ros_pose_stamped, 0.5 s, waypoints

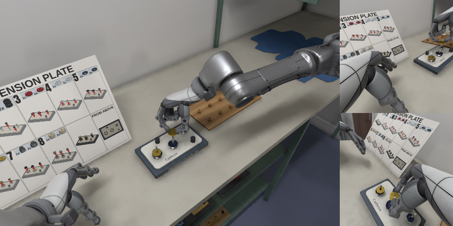R 542 -143 95, -14 30 -94, 91 42 0, 9, tips 17 33 123, 19 67 124, 7 48 70, -11 45 62. L 532 127 78, -6 -45 -89, -91 40 -15, 104, tips 9 10 133, 25 -112 135, 6 -113 135, -11 -113 131. Base. Camera 189 160 601, 56 -47 -68, -67 -74 -4
right_pose: {position: {x: 0.5419, y: -0.1431, z: 0.0954}, orientation: {x: -0.530, y: -0.831, z: -0.091, w: 0.140}}
right_gripper: {position: 0.0088}
right_thumb: {thumb_x: 0.0167, thumb_y: 0.0326, thumb_z: 0.1228}
right_index: {index_x: 0.0186, index_y: 0.0675, index_z: 0.1240}
right_middle: {middle_x: 0.0072, middle_y: 0.0477, middle_z: 0.0699}
right_ring: {ring_x: -0.0107, ring_y: 0.0454, ring_z: 0.0624}
left_pose: {position: {x: 0.5322, y: 0.1271, z: 0.0781}, orientation: {x: 0.517, y: -0.823, z: 0.182, w: 0.150}}
left_gripper: {position: 0.1037}
left_thumb: {thumb_x: 0.0088, thumb_y: 0.0099, thumb_z: 0.1331}
left_index: {index_x: 0.0249, index_y: -0.1125, index_z: 0.1348}
left_middle: {middle_x: 0.0065, middle_y: -0.1126, middle_z: 0.1353}
left_ring: {ring_x: -0.0114, ring_y: -0.1133, ring_z: 0.1313}
base: {forward: 0.0000, left: 0.0000, turn_left: 0.000}

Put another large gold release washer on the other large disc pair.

right_pose: {position: {x: 0.5412, y: -0.1439, z: 0.0826}, orientation: {x: -0.530, y: -0.831, z: -0.092, w: 0.140}}
right_gripper: {position: 0.0000}
right_thumb: {thumb_x: 0.0172, thumb_y: 0.0379, thumb_z: 0.1204}
right_index: {index_x: 0.0192, index_y: 0.0622, index_z: 0.1213}
right_middle: {middle_x: 0.0072, middle_y: 0.0477, middle_z: 0.0698}
right_ring: {ring_x: -0.0107, ring_y: 0.0450, ring_z: 0.0627}
left_pose: {position: {x: 0.5321, y: 0.1272, z: 0.0781}, orientation: {x: 0.517, y: -0.823, z: 0.182, w: 0.150}}
